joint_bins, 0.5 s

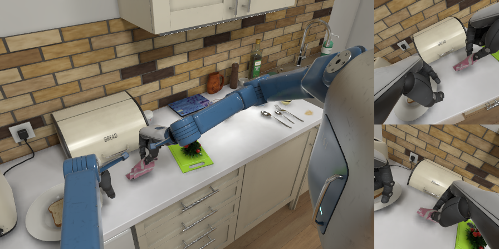R joints 35 53 -56 123 7 -93 103, 692 -313 1041, 31 3 -95, 70 -68 21, 0, tips 21 55 176, 23 76 178, 9 64 89, -14 61 79, -32 60 72. L joints 67 17 -80 79 68 -49 22, 775 -150 1029, -16 -17 -97, -72 69 0, 14, tips 21 -41 177, 28 -91 178, 3 -62 105, -14 -57 94, -30 -56 85. Torso joints 568. Camera 370 439 1765, 16 -80 -58, -98 -19 -2

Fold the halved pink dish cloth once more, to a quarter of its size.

121 120 110 134 97 116 139 0 128 128 128 128 128 128 128 128 128 128 128 128 128 128 128 128 128 128 128 128 128 128 28 128 128 128 129 128 128 126 128 128 128 128 128 128 128 128 128
